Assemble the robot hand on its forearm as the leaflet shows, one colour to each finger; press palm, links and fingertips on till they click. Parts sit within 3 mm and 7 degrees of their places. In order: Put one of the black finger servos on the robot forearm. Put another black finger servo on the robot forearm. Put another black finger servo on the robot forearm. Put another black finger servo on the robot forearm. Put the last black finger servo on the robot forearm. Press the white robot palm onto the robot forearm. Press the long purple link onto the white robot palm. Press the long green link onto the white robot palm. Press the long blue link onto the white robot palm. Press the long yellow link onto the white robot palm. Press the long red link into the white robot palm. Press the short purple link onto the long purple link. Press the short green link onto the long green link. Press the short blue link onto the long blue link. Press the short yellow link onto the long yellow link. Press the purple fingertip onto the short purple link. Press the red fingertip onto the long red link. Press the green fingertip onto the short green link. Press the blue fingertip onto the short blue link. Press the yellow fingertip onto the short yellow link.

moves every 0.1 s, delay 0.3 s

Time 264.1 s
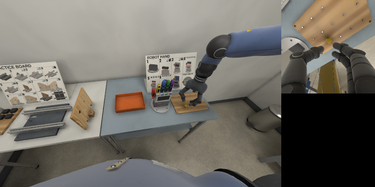C549 R582635348499600493586497449024t500476676i515523678m485523678e668507302

hold
hold
R500504501496500499500
R500510502492500499500
R499513502492500500500
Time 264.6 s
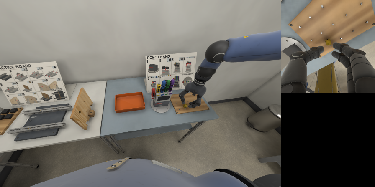C549 R583638348499600495587498451024t500476676i515523678m485523678e669510303

R500514501494500500500
R500512500e496505508
R499509498
R499505499
R499502499500500500500
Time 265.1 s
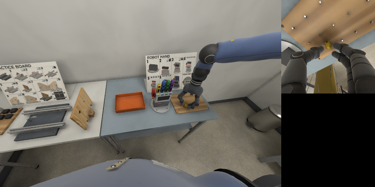C549 R583645348500599483587492451024t500476676i515523678m485523678e666513309

R499500500
hold
hold
Rt500503500i500496500m500497500
R499499499t500504500i500495500m500496500
